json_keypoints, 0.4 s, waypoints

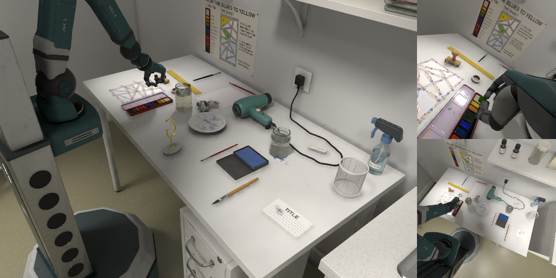R 476 82 93, 3 21 -98, 99 -14 0, 2, tips 17 33 107, 19 56 109, 7 45 65. Base. Camera -239 -989 717, 56 59 -58, 72 -69 1
{"arm": {"points": [472.3, 56.9, 209.9, 464.7, 83.5, 92.7, 486.4, 80.4, 92.6], "thumb": [17.3, 33.2, 107.2], "index": [18.7, 55.8, 108.8], "middle": [6.7, 44.5, 64.6]}, "base": [0.0, 0.0, 0.000]}

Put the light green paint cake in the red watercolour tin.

{"arm": {"points": [471.9, 59.5, 138.1, 465.2, 86.4, 20.9, 485.2, 83.6, 20.9], "thumb": [17.6, 37.8, 104.8], "index": [19.5, 50.8, 106.4], "middle": [6.7, 44.6, 64.5]}, "base": [-0.1, 0.0, 0.000]}
